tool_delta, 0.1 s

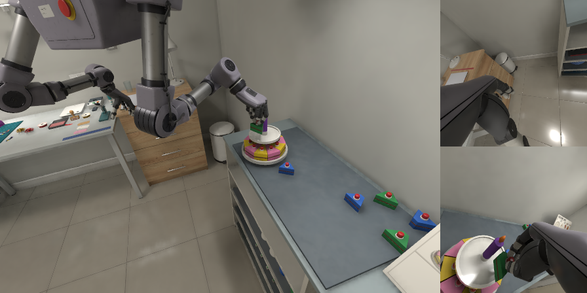R 101 405 716, 4 100 -4, 92 -6 -39, 5, tips 15 36 124, 21 58 126, 5 54 125, -12 43 56, -28 40 51. L -532 431 937, -19 94 -28, -48 -34 -81, 96, tips 15 12 123, 26 -105 124, 5 -106 125, -16 -106 122, -40 -102 103. Base. Camera 604, -6 58 81, 99 11 0

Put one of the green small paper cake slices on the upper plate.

R500500502500500500495t501510497i499493498m500497499r500500500l500500500 L500500500 B500500500
